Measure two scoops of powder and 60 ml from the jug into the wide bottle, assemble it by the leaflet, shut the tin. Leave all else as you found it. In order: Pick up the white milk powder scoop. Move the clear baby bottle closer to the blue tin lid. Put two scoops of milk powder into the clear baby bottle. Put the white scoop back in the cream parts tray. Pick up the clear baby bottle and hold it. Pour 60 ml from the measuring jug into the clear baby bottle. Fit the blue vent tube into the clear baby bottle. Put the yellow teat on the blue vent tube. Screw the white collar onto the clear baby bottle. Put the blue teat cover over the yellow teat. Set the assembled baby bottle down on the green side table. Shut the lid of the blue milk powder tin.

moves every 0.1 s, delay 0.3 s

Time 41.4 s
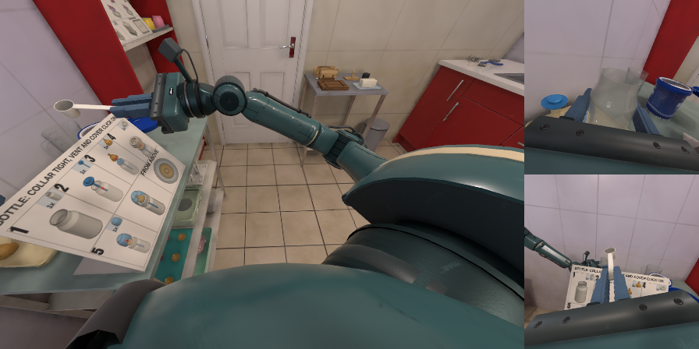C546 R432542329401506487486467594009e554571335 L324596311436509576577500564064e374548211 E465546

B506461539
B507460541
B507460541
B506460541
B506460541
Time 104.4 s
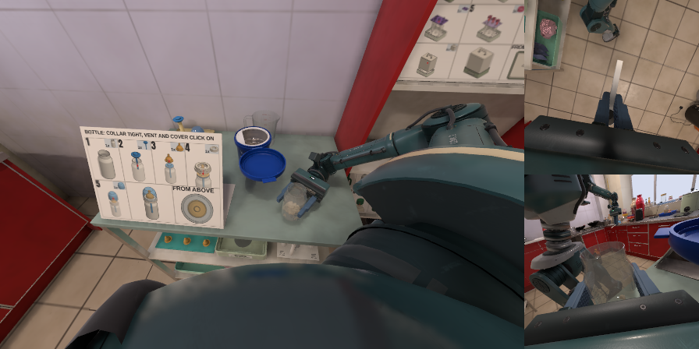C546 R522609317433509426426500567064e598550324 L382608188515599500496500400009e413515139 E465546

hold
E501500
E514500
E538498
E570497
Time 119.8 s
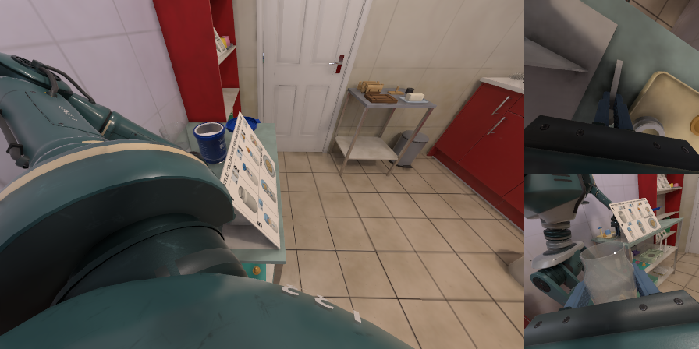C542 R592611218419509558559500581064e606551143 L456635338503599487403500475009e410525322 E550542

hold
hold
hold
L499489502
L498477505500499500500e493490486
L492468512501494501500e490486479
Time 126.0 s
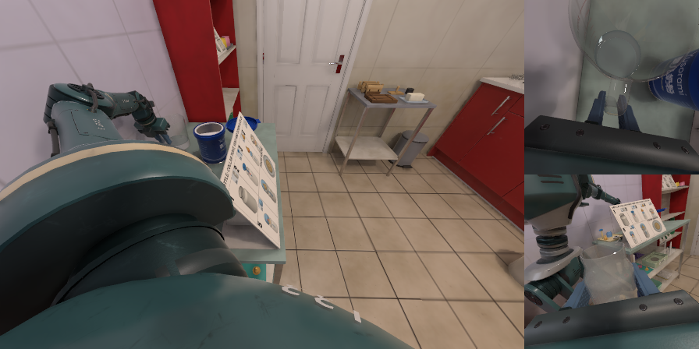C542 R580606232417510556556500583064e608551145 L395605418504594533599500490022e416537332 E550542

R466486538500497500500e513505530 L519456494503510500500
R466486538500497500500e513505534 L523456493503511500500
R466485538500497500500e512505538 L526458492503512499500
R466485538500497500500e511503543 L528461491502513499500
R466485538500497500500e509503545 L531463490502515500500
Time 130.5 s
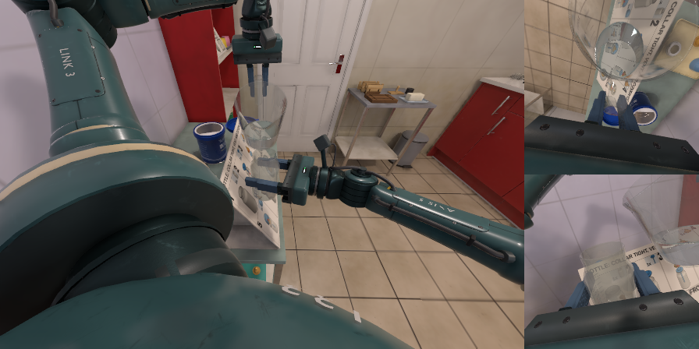C542 R496571326406509533533500594064e592550248 L500543376500599517400500496022e436501332 E550542

L501481480516500501500
L501484483514500501500
L501487487511500501500
L500493493
L500497497502500500500
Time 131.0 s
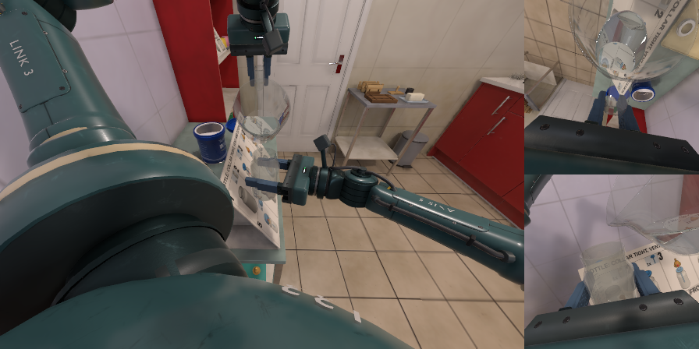C542 R496571326406509533533500594064e592550248 L501534368498589545400500496022e430497324 E550542

hold
hold
hold
hold
hold
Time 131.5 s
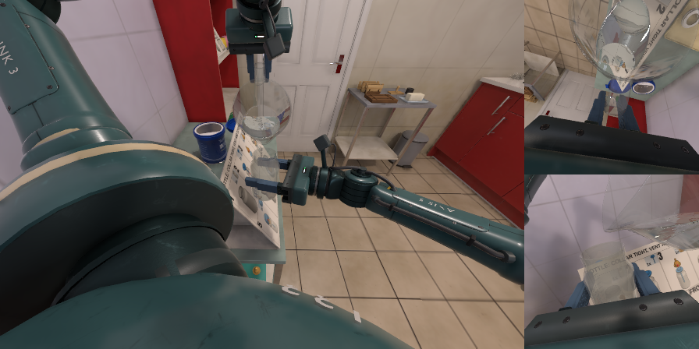C542 R496571326406509533533500594064e592550248 L501531364498584555400500496022e429494320 E550542

hold
hold
hold
hold
hold
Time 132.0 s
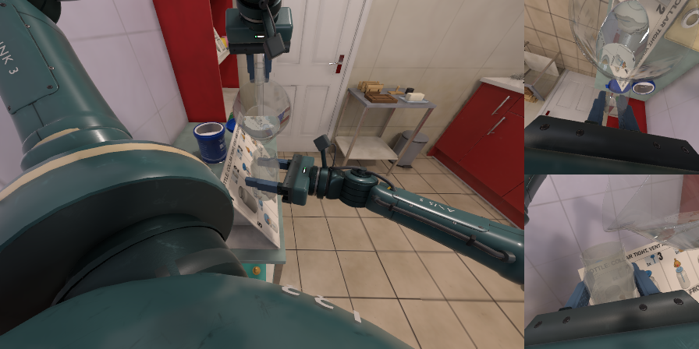C542 R496571326406509533533500594064e592550248 L501531364498584555400500496022e429494320 E550542

hold
hold
hold
hold
hold
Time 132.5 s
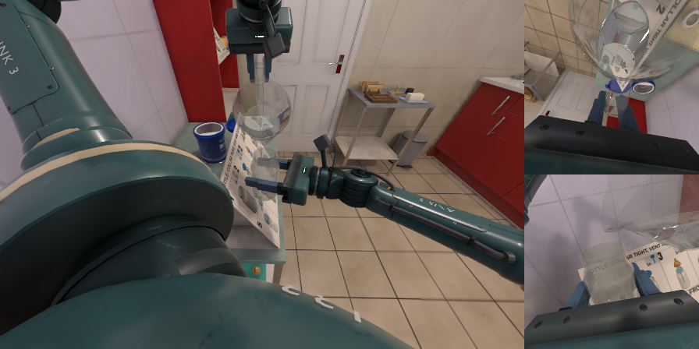C542 R496571326406509533533500594064e592550248 L501531364498584555400500496022e429494321 E550542

hold
hold
hold
hold
hold
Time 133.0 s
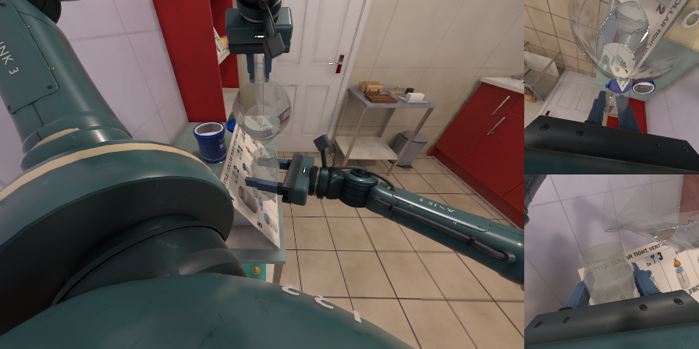C542 R496571326406509533533500594064e592550248 L501531364498584555400500496022e429494321 E550542

L501494495506500500500
L502490490512500501500
L502487488513500501500
L502488489510500501500
L501491492506500500500
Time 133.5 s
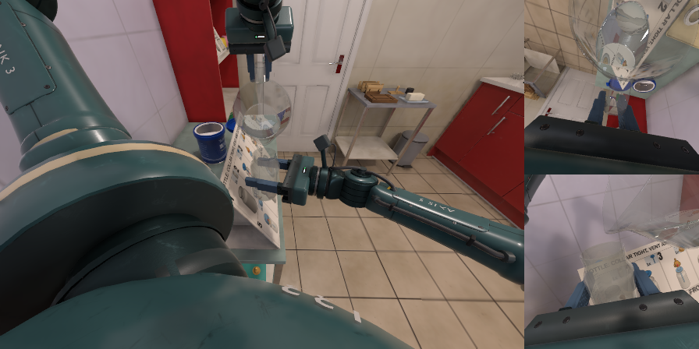C542 R496571326406509533533500594064e592550248 L501530363497580560400500496022e428494320 E550542

L500493495504500500500
hold
L500498498501500500500
hold
L500498499501500500500
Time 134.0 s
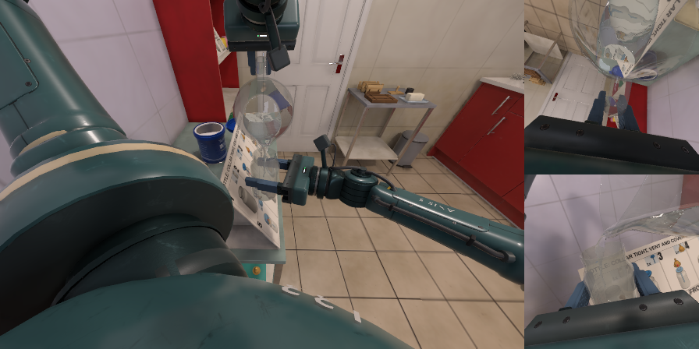C542 R496571326406509533533500594064e592550248 L502525359497571570400500496022e428490315 E550542

L500498499
hold
L500499499
hold
L500498499501500500500
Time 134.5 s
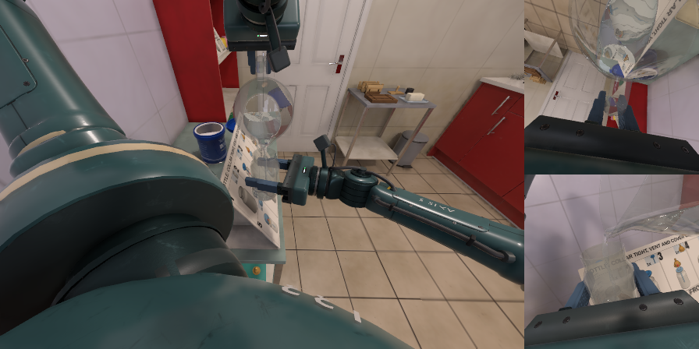C542 R496571326406509533533500594064e592550248 L502525359497570572400500496022e428490315 E550542

hold
hold
L500499499
hold
hold
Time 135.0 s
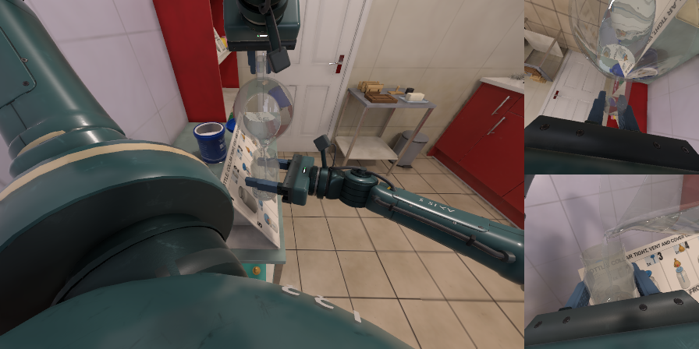C542 R496571326406509533533500594064e592550248 L502525359497569572400500496022e428490314 E550542

L500504504496500500500
L499509508491500500500
L499511511488500500500
L499508510490500499500
L500504506494500499500
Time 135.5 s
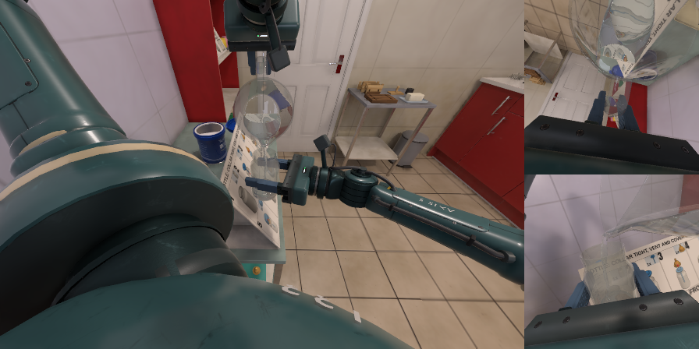C542 R496571326406509533533500594064e592550248 L502526360497572569400499496022e428490315 E550542

hold
hold
hold
hold
hold
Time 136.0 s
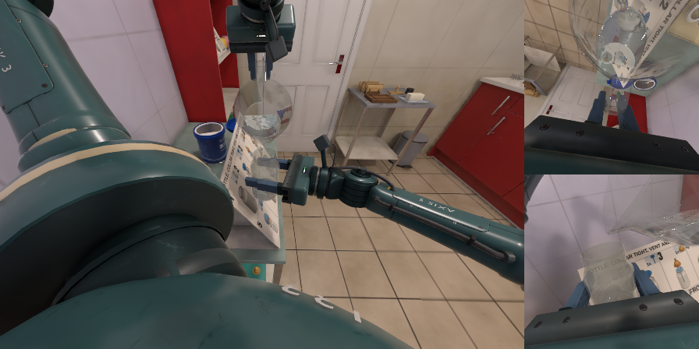C542 R496571326406509533533500594064e592550248 L502529363497580560400500496022e429493319 E550542

hold
hold
hold
hold
hold
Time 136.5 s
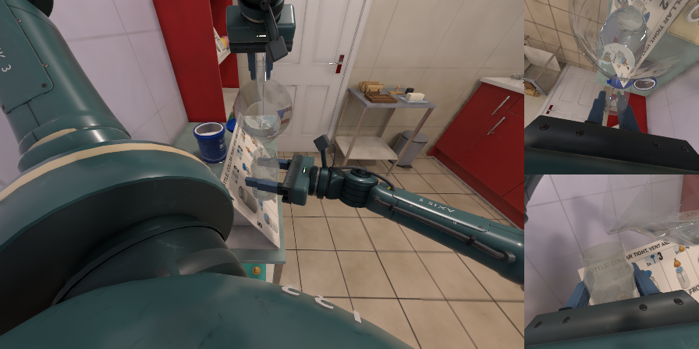C542 R496571326406509533533500594064e592550248 L502529363497580560400500496022e429493319 E550542

hold
hold
hold
hold
hold
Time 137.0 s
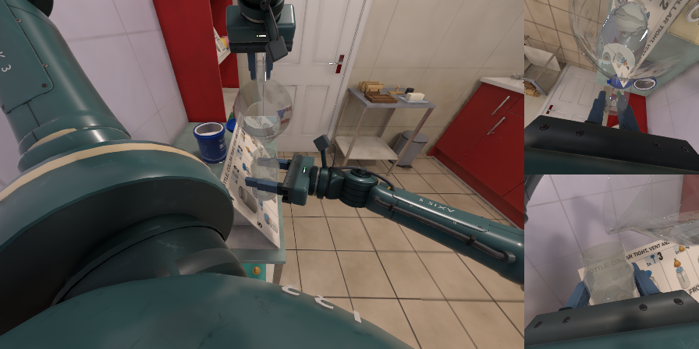C542 R496571326406509533533500594064e592550248 L502529363497580560400500496022e429493319 E550542

hold
hold
hold
hold
L500495495504500500500
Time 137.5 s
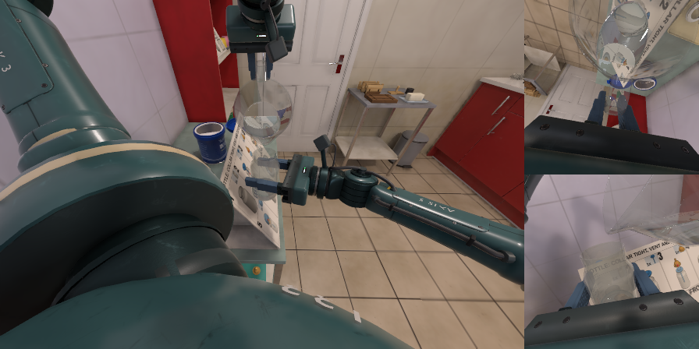C542 R496571326406509533533500594064e592550248 L502529363497580560400500496022e429493319 E550542

L500492490508500501500
L501490488509500501500
L501490491508500500500
L500492494506500500500
L500495496
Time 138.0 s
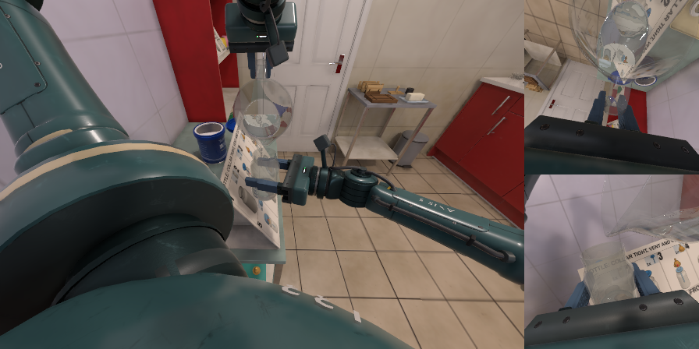C542 R496571326406509533533500594064e592550248 L502527361497575566400499496022e428492317 E550542

L500497497501500500500
L500498499501500500500
L500498499
hold
hold
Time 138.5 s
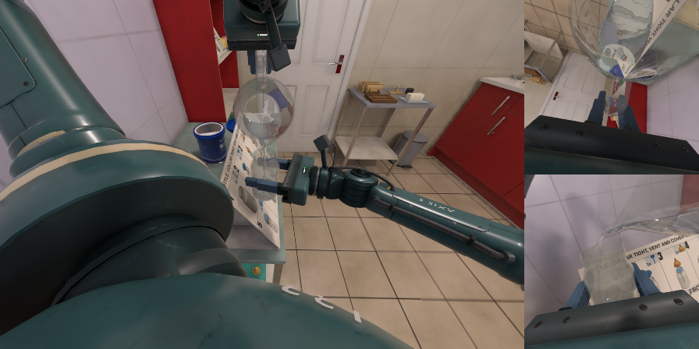C542 R496571326406509533533500594064e592550248 L502525358497570571400499496022e428490314 E550542

L500499500
L500503504496500500500
L499508509491500500500
L499510511489500499500
L499509510489500499500
